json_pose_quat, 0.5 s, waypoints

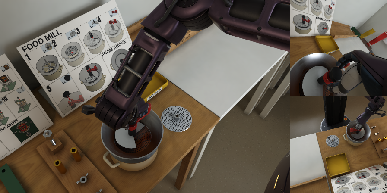R 465 -41 205, 0 0 -100, 31 -95 0, 47, tips 13 10 104, 20 69 105, 6 69 105, -8 33 55, -18 33 50. Base. Camera 189 223 804, 39 -47 -79, -77 -64 0
{"arm": {"position": [0.465, -0.041, 0.205], "rotation": [0.001, -0.987, -0.159, 0.002], "gripper": 0.047, "thumb": [0.013, 0.010, 0.104], "index": [0.020, 0.069, 0.105], "middle": [0.006, 0.069, 0.105], "ring": [-0.008, 0.033, 0.055], "little": [-0.018, 0.033, 0.050]}, "base": [0.000, 0.000, 0.000]}

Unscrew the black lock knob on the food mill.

{"arm": {"gripper": 0.015, "thumb": [0.014, 0.036, 0.099], "index": [0.019, 0.053, 0.104], "middle": [0.005, 0.053, 0.103], "ring": [-0.008, 0.033, 0.054], "little": [-0.018, 0.033, 0.048]}}
